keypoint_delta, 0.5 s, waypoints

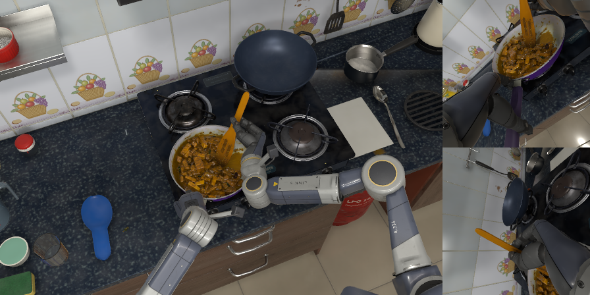R 18 1055 748, -63 -10 77, 66 46 60, 0, tips 17 37 124, 21 51 126, 5 51 126, -12 51 121, -28 53 109. L -89 1166 504, 0 100 0, 27 0 -96, 89, tips 17 5 125, 23 -99 126, 6 -99 126, -9 -41 63, -21 -40 57. Base. Camera 1351, -2 85 53, 100 2 0

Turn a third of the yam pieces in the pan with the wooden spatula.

R490491485496499497502504503t501537480i498477489m500490494r501492496l502499499 L501500501500500494499500503t499500500i501500500m500499500r500500500l500500500 B500500500
